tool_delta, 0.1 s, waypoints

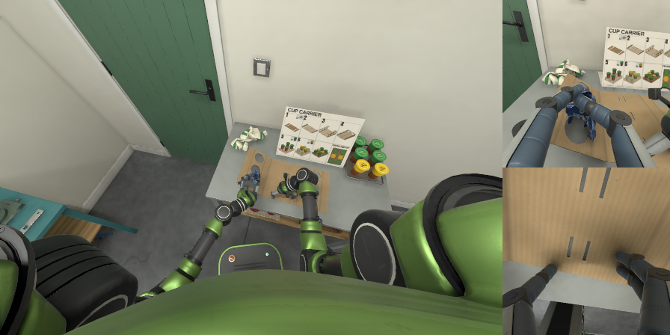R 177 886 328, 1 100 1, 100 -1 6, 86, tips 0 -52 145, 12 50 146, -12 52 146. L 8 746 371, 24 21 95, 97 1 -24, 0, tips 0 -8 140, 12 -12 151, -12 -35 147. Base. Head -6 60. Camera 1684, 0 87 50, 100 0 0

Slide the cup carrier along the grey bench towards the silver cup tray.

R497501506499498500485t500505500i500500500m500498500 L499500501500500500500t500498500i500523490m500500500 B500500500 E496495
